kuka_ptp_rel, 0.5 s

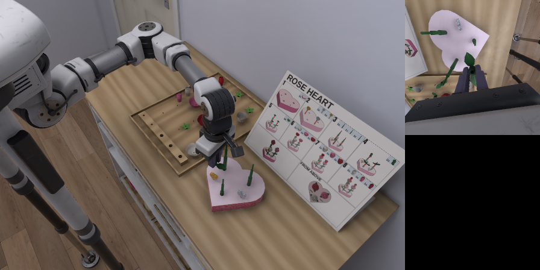R joints 6 91 86 115 87 94 -22, 443 -396 157, 0 1 -100, -99 15 0, 15. Torso joints 690. Base. Camera 3 -637 858, 55 35 -76, 54 -84 0

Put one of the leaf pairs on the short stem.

PTP_REL {A1 5.53, A2 0.41, A3 0.67, A4 -5.97, A5 0.26, A6 -0.31, A7 -1.57}
GRIP(0.0)
